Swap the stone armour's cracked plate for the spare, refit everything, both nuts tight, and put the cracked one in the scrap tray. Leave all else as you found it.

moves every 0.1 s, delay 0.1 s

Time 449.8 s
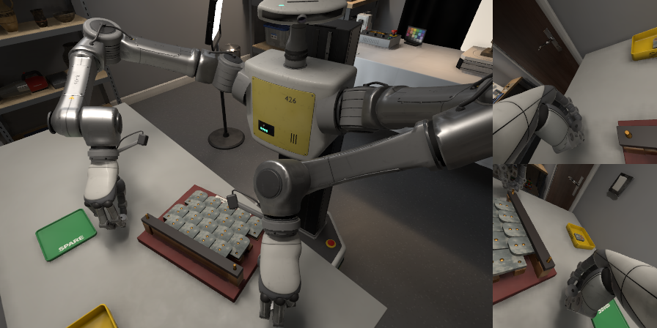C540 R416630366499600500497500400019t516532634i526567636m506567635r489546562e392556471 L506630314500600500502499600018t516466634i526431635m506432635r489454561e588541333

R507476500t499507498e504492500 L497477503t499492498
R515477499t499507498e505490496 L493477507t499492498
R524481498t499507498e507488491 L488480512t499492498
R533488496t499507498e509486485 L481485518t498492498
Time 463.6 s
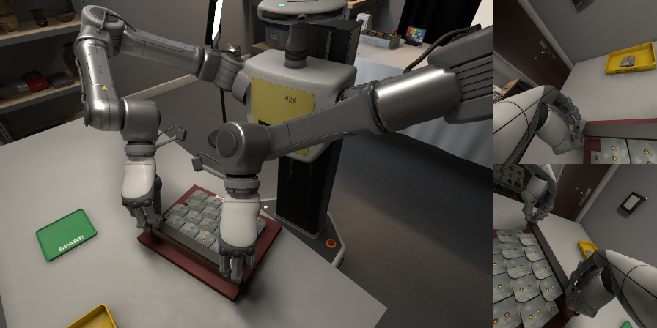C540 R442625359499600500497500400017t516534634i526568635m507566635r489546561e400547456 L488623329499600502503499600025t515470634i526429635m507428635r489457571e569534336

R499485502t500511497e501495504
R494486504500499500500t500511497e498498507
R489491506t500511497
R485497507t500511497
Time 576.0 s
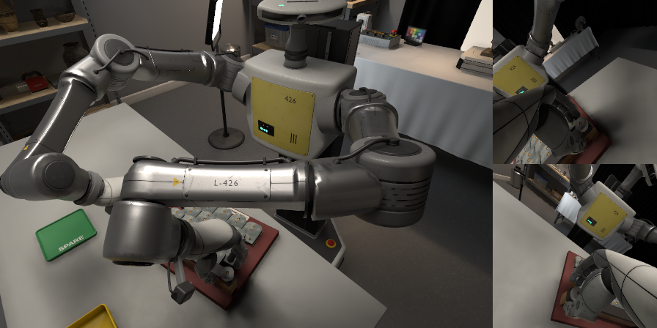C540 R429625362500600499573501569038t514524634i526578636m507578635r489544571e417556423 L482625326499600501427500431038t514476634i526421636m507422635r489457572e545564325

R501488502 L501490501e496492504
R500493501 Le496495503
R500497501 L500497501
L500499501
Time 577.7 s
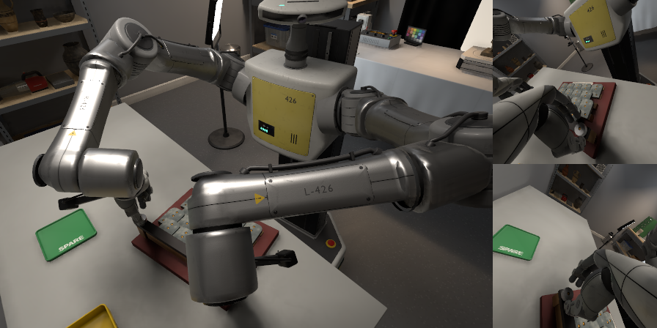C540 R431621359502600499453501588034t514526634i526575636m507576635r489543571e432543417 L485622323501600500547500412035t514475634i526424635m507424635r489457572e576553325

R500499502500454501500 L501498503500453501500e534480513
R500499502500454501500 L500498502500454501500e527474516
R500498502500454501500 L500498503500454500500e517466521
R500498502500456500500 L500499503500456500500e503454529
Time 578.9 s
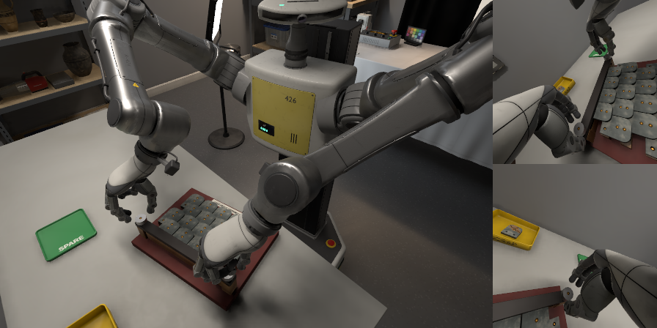C540 R432621359500600502408500460034t514525634i526575636m507576635r489543571e419532441 L486622325502600502592498540035t514475634i526424635m507424635r489457572e587531340

R499499503499458499500e471510533 L498498501500458501500e488519484
R498499503500456499500e468516534 L498498502500456500500
R498500503500455499500e467524533 L498499503500455499500
R498499502499454499500 L499500503499454498500
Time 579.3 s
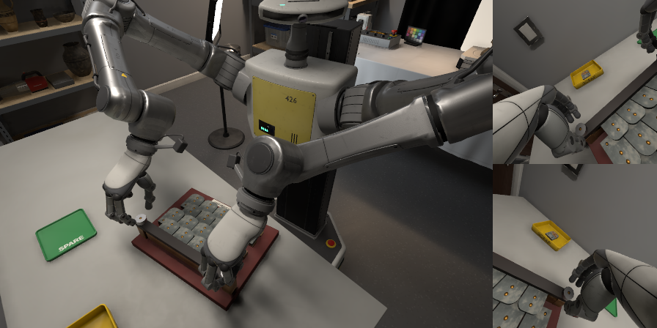C540 R432621359498600502447501415034t514525634i526575636m507576635r489543571e407537454 L485621325500600502553498585035t514475634i526424635m507424635r489457572e579534337

R499500502499456499500 L500499502499455498500
R498500501499469499500 L500499502500469499500
L500500502500486499500
hold
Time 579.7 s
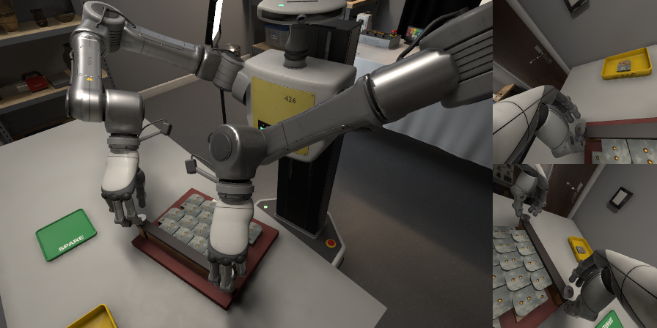C540 R431621360498600501497501400034t514525634i526575636m507576635r489543571e398547462 L484621325499600502504498600035t514475634i526424635m507424635r489457572e566529340

R503498500
hold
hold
hold
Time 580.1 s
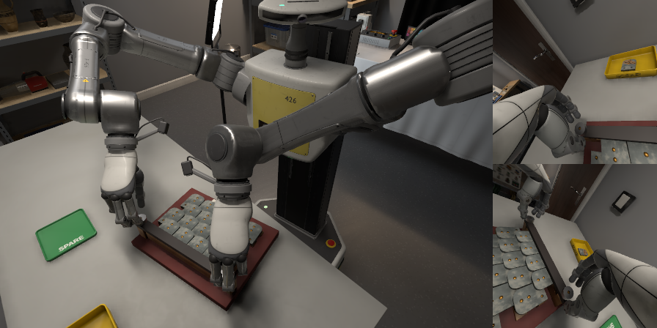C540 R432621360499600501497500400034t514525634i526575636m507576635r489543571e398548462 L485622325500600502503498600035t514475634i526424635m507424635r489457572e565529340

R500500500
hold
hold
hold
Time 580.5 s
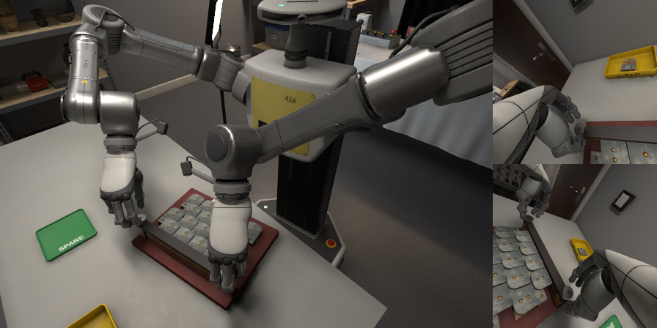C540 R432621359499600501496500400034t514525634i526575636m507576635r489543571e398548462 L485622325500600502503498600035t514475634i526424635m507424635r489457572e565529340

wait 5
R501499501500499500500 L501499501499516500500
L501499501499532500500e531510491
L503499500500539501500e540514490
R503499501 L503499500500539501500e541517490
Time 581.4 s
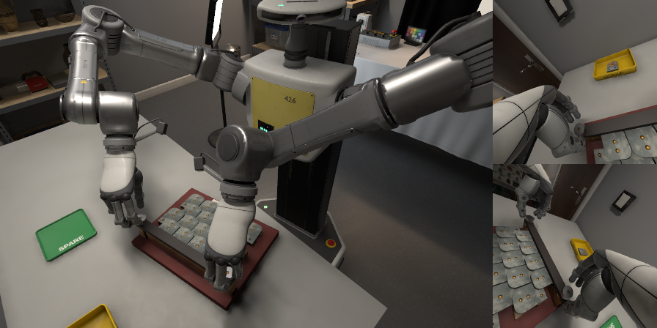C540 R432621359499600501497500400034t514525634i526575636m507576635r489543571e397548462 L485621325501600501537499593035t514475634i526424635m507424635r489457572e575532338

L502500500500540501500e538518492
L502500500500540501500
L502500500500540501500e530519494
R501500500 L502499500500539501500e523516495
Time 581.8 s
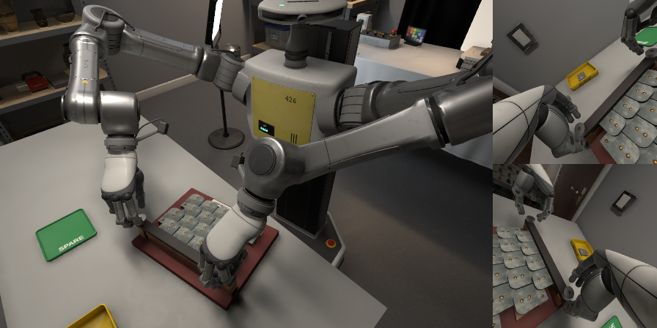C540 R432621360499600501497501400034t514525634i526575636m507576635r489543571e398548462 L486622325501600500581499559035t514475634i526424635m507424635r489457572e590539335

L501499500501538501500
L500499499501536501500
R500499502 L499499500500535501500e500511494
L499499500500534501500e500526485
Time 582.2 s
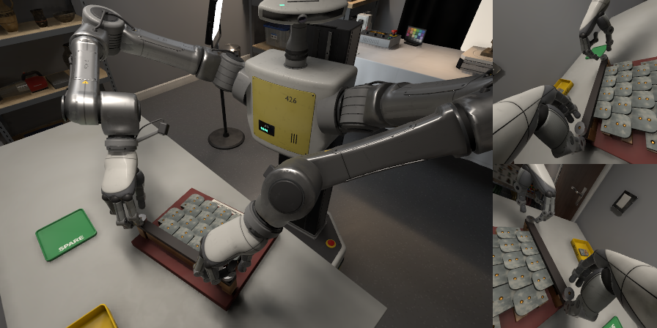C540 R432621359499600501497501400034t514525634i526575636m507576635r489543571e398548461 L486622324501600500599499510035t514475634i526424635m507424635r489457572e593541335

L500500501500528500500
L500499501500515500500
hold
hold
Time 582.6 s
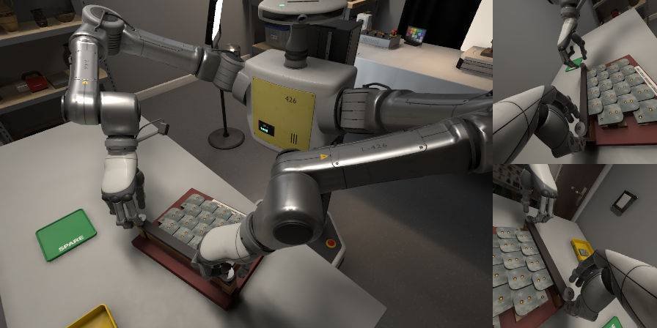C540 R433621359499600501497501400034t514525634i526575636m507576635r489543571e398548461 L485622323500600500599500485035t514475634i526424635m507424635r489457572e593547331

hold
L501499501
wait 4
L500499501
R501500501t500501500 Lt500499500i500501500m500501500
R501504501 L500502501t500497500i500502500
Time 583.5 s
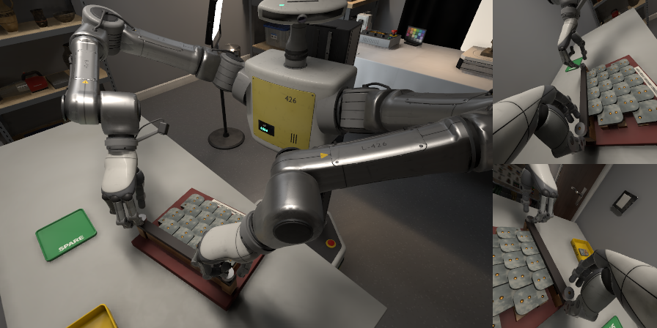C540 R432621359499600501497501400034t514525634i526575636m507576635r489543571e398548461 L486622324501600500599499485035t514475634i526424635m507424635r489457572e593547331

R501508501i500499500m500499500 L500505502t500499500i500501500
R500509501t500504500i500498500 L500507502501500500500t500498500i500501500
R500508501t500501500i500499500m500499500 L500507501t500501500m500501500
L500505501t500501500
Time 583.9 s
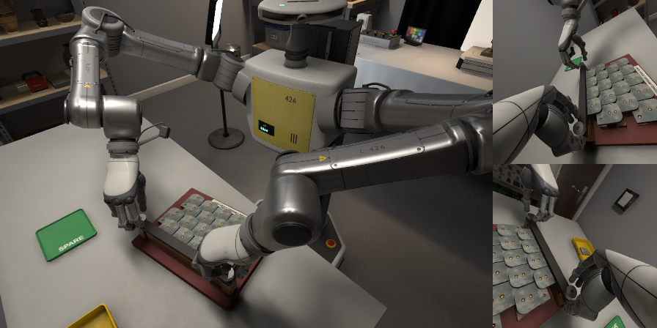C540 R432625359499600501497501400030t515528634i526574636m507575635r489543571e397549461 L485624324501600501599499485031t515473634i526425635m507425635r489457572e593548331

R501501501 Lt500501500
hold
Lt500499500
Rt500502500i500498500m500499500 Li500501500
Rt501505500i500495500m500495500 Lt501496500i500505500m500504500
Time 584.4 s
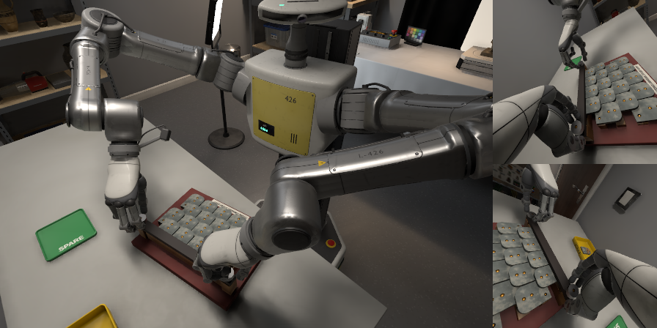C540 R433626359499600501497501400030t515527634i526574636m507575635r489543571e397549460 L485625324501600501599500485031t515473634i526426635m507425635r489457572e592548330

Ri500494500 Lt501496500m500508500
Rt501505500i500494500m500495500 Lt501496500i500505500m500504500
Rt501504500i500495500m500495500 Lt501496500i500505500m500504500
Rt500501500i500498500m500499500 Lm500504500
